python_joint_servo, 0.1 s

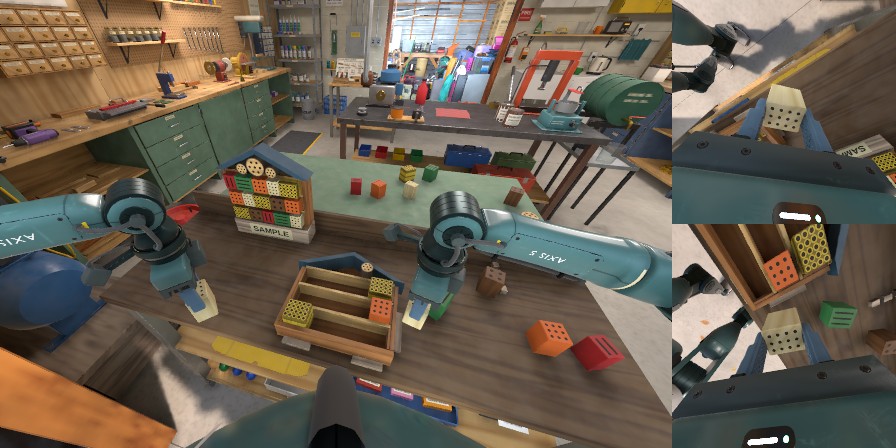R joints 69 47 -74 125 -104 98 13, 368 -161 179, 4 -1 -100, 88 -48 4, 47. L joints 95 67 -101 122 -92 84 -4, 377 271 190, 1 0 -100, 86 50 1, 47. Torso joints 467. Base. Head 0 40. Camera 114 0 585, 77 0 -64, 0 -100 0
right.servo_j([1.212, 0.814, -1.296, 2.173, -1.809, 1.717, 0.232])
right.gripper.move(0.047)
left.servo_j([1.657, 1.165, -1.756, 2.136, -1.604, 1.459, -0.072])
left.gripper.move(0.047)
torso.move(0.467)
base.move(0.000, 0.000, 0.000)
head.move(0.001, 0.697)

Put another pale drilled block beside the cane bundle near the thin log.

right.servo_j([1.221, 0.670, -1.337, 2.148, -1.851, 1.730, 0.194])
right.gripper.move(0.037)
left.servo_j([1.658, 1.165, -1.755, 2.138, -1.603, 1.460, -0.071])
left.gripper.move(0.037)
